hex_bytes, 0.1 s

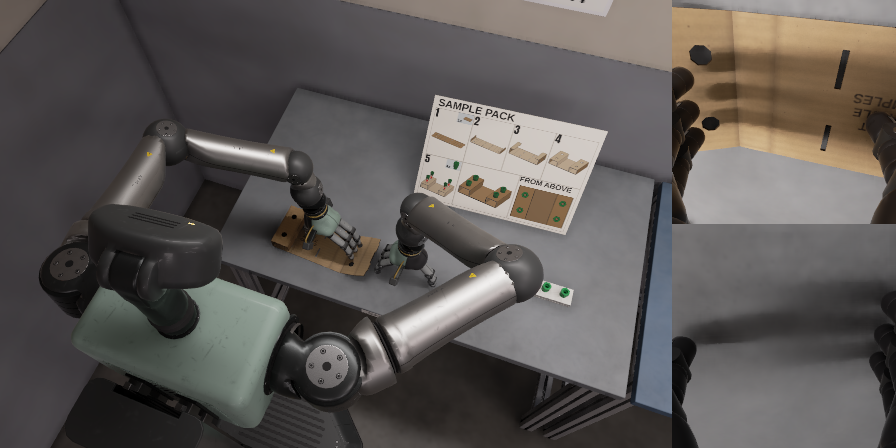R 111 1323 571, -1 100 -1, -91 0 41, 124, tips 0 -72 145, 23 70 147, 0 70 147, -23 70 146. L -81 1312 658, 20 98 -10, -88 22 41, 115, tips 0 67 145, 23 -66 147, 0 -66 147, -23 -65 147. Base. Camera 1348, -5 88 48, 100 5 0

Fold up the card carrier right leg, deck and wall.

80582A80480080080004C80080080080080080080080080080080080080D80C84980080080014C800800800800800800800800800800800800800800800
